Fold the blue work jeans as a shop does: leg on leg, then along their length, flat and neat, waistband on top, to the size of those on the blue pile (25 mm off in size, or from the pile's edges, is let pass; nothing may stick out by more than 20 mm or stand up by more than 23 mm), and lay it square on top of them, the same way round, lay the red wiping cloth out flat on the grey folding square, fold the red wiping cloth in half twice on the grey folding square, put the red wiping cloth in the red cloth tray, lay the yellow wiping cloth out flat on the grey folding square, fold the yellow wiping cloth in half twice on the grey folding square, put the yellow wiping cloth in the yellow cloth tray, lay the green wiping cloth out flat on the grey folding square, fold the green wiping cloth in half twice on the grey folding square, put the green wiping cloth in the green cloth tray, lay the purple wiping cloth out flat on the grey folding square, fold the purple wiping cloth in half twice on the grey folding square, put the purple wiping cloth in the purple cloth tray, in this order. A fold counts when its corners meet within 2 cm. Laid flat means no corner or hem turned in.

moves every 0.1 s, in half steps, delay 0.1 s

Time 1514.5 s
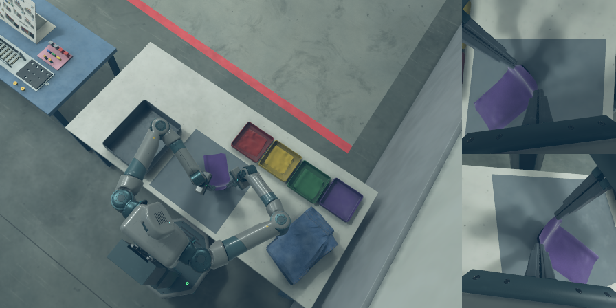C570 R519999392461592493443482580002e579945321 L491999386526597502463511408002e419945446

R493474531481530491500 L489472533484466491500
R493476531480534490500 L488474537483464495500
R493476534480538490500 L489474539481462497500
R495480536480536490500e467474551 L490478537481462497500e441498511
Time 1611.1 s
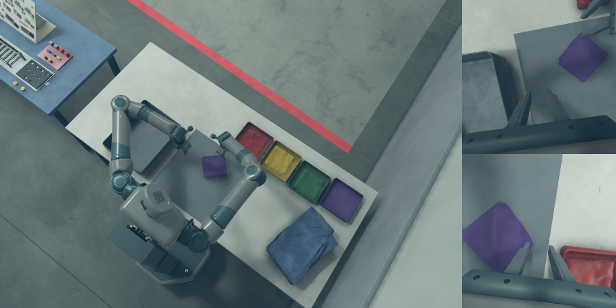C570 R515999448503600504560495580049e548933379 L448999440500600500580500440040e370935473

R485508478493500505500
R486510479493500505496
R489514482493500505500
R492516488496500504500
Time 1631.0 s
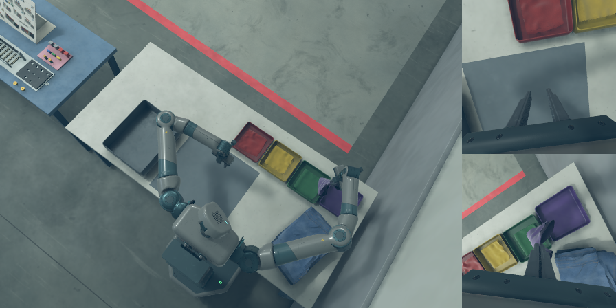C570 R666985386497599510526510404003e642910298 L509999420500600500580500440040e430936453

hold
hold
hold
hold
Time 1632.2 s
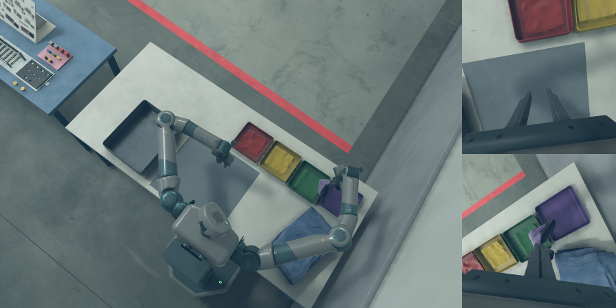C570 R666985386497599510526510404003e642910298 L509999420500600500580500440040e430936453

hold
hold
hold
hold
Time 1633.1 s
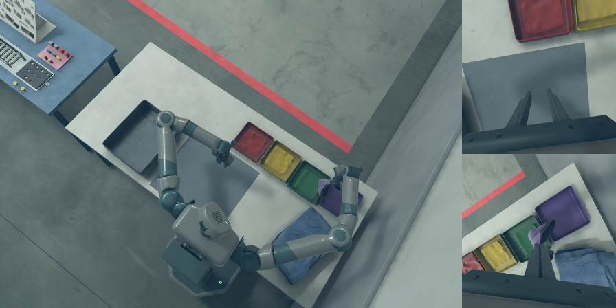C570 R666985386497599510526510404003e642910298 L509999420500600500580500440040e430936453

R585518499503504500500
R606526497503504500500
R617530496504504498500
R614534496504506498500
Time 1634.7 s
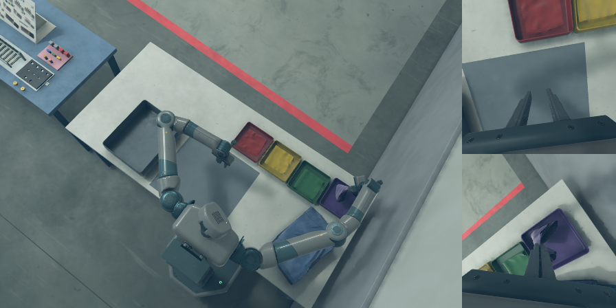C570 R699999383496598521518521404003e645930306 L509999420500600500580500440040e430936453

R496498499
hold
hold
hold
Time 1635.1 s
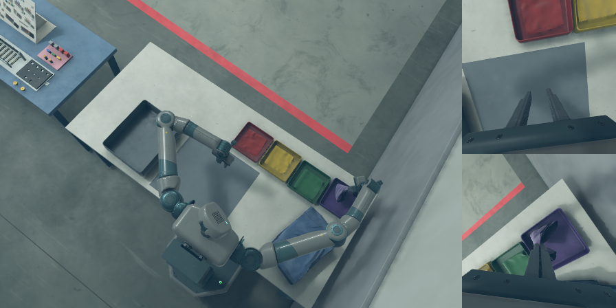C570 R699999383496598521518521404003e645931306 L509999420500600500580500440040e430936453

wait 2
R497502494
R497510489503500500500
R496520480506500500500
R495528473509500502500
R496534466511500502500e513514453
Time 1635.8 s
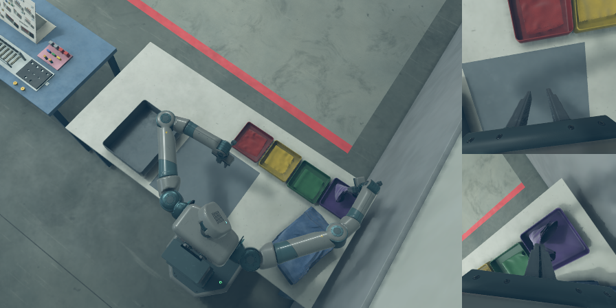C570 R699999382496598522518522404003e645931304 L509999420500600500580500440040e430936453

R496536463511500502500
R497536462510500501500
R497536462509500502500
R498536463509500502500
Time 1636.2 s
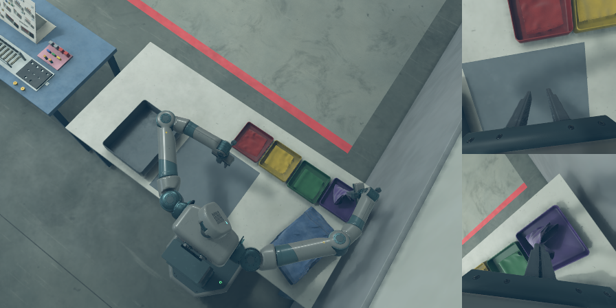C570 R699999377495596527518527405003e647933295 L509999420500600500580500440040e430936453

R498536463
R500536465507500501500
R500534465
R498536466504500501500
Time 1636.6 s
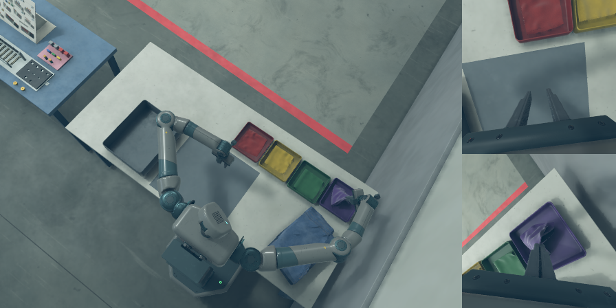C570 R699999371494595531517531407003e649936287 L509999420500600500580500440040e430936453

R499538469504500501500
R497542470
R497542470
R496536475503500500500
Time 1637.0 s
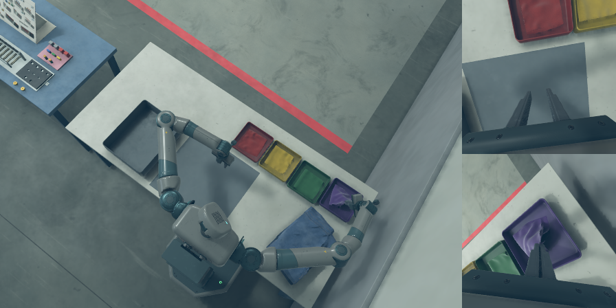C570 R699999366494594533517533407003e649940282 L509999420500600500580500440040e430936453

R498524479
R497514486
hold
hold
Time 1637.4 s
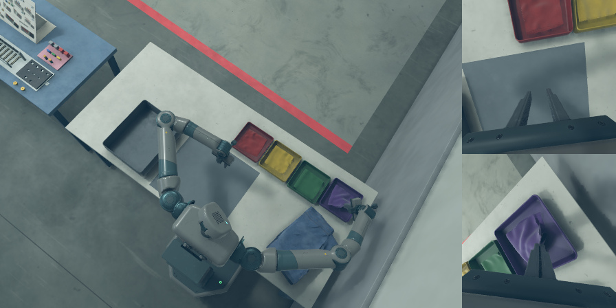C570 R699999363494594534517535408003e649943279 L509999420500600500580500440040e430936453

hold
hold
R498500496
R498504490
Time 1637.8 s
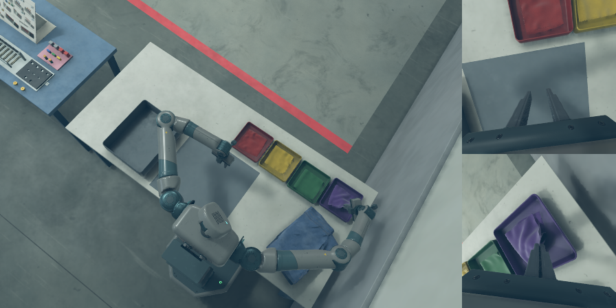C570 R699999363494594534517535408003e649943279 L509999420500600500580500440040e430936453

R499510486
R501514482
R499518480
R501518482
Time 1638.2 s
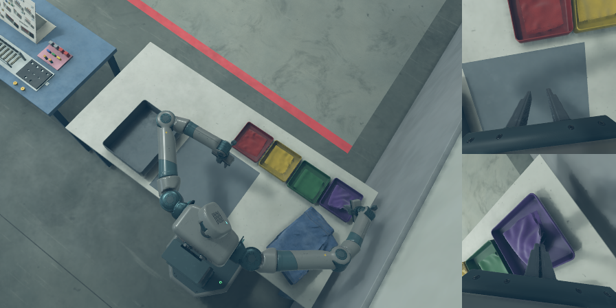C570 R699999361494594534517534408003e649944278 L509999420500600500580500440040e430936453

R499516483
R499516486
R498516487e500506506
R498516490
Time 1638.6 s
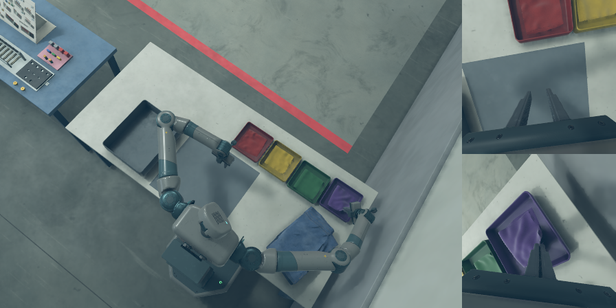C570 R700999358494594534517535408003e649945276 L509999420500600500580500440040e430936453

R498512493
R498506496
hold
hold
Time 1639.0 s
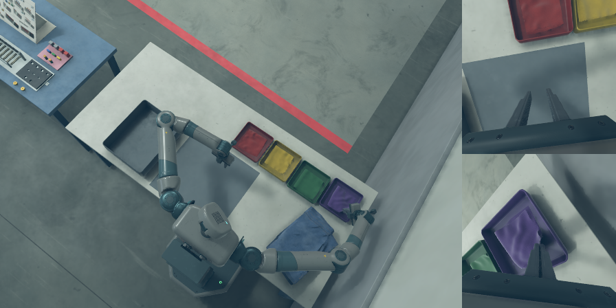C570 R700999357494594534517535408003e649946276 L509999420500600500580500440040e430936453

hold
hold
R497498497499500499514
R498500496496500499507
R497500494491500498500
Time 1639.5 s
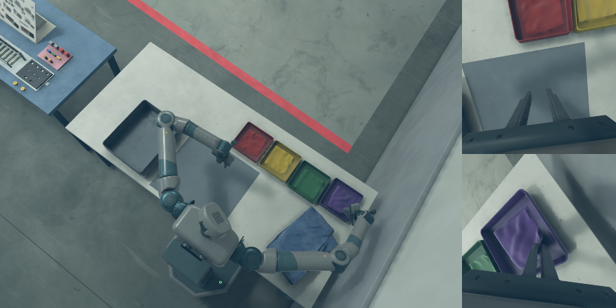C570 R700999357494594534517534408017e649946276 L509999420500600500580500440040e430936453

R498500493486500498504
R498500493484500496500
R500500492481502497503
R500500492480500495500
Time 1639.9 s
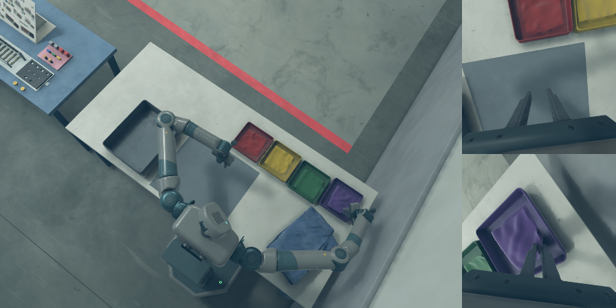C570 R700999356495596528518529406014e649945279 L509999420500600500580500440040e430936453

R500496492476500494504
R500496492473500494500
R498496490470500494504
R500494492470500494500
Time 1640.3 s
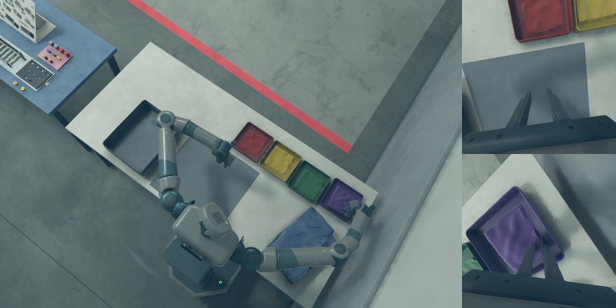C570 R701999355497599517518517403021e649943284 L509999420500600500580500440040e430936453

R500494492471500493504e493502558 Le503502500
R500494492476500494500
R498496493483500495500
R497496494489500498500
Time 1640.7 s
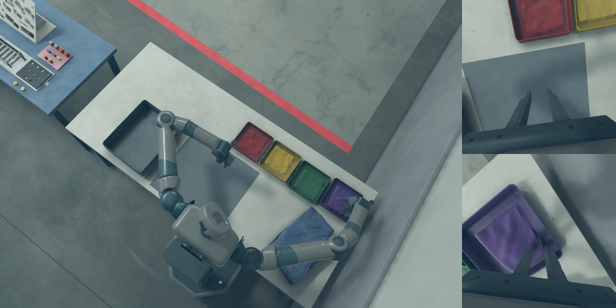C570 R701999354500600502518502402029e648942292 L509999420500600500580500440040e430936453

hold
R497496497
hold
hold
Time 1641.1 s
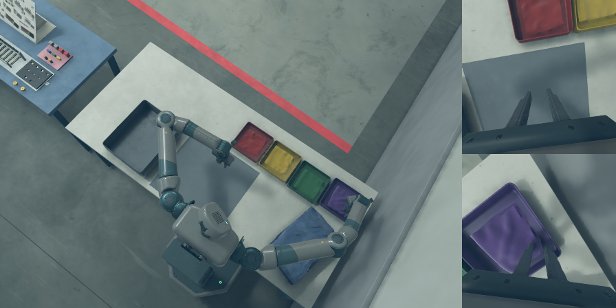C570 R701999353501600497518497402029e648943295 L509999420500600500580500440040e430936453

R497498497494500497504
R497500497487500496500
R497500497477500495500
R497500497470500494497
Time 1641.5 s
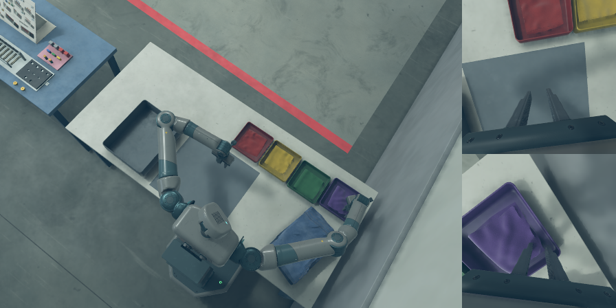C570 R701999353502600493518493402033e647943296 L509999420500600500580500440040e430936453

R496500499469500493500
R496500499470500494500
R497500497478500494500
R498502496489500498497
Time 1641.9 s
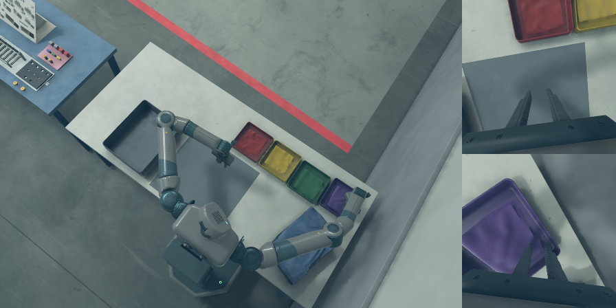C570 R701999353504597477518477404030e645944307 L509999420500600500580500440040e430936453

R498502493496500499508
R500502492500500500497
R500500492
R500500492503500500497
